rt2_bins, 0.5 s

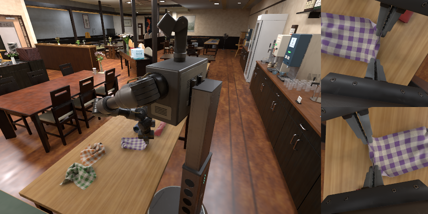R 321 -60 66, -16 25 -95, 85 53 0, 3. L 274 13 67, 15 -25 -96, -85 -53 0, 4. Base. Camera -329 749 841, 49 -75 -45, -83 -55 0

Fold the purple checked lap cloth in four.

0 104 114 105 128 128 128 248 105 114 105 128 128 128 243 128 128 128
